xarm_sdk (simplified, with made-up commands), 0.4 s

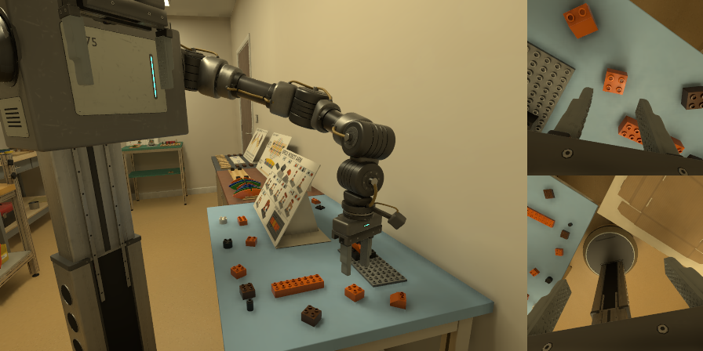R 363 -133 486, 0 0 -100, 0 -100 0, 110. L 591 218 83, 0 0 -100, -43 -90 0, 51. Camera 739 -378 439, -53 81 -23, 84 54 -3
right.set_servo_cartesian([363.4, -132.7, 486.5, -180.0, 0.1, 0.0])
right.set_gripper_position(850)
left.set_servo_cartesian([591.1, 218.1, 82.8, 179.9, 0.0, -25.7])
left.set_gripper_position(396)

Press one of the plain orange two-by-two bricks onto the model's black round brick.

right.set_servo_cartesian([363.3, -132.5, 486.5, -180.0, 0.0, 0.0])
left.set_servo_cartesian([591.3, 218.9, 58.9, 179.9, 0.0, -25.7])
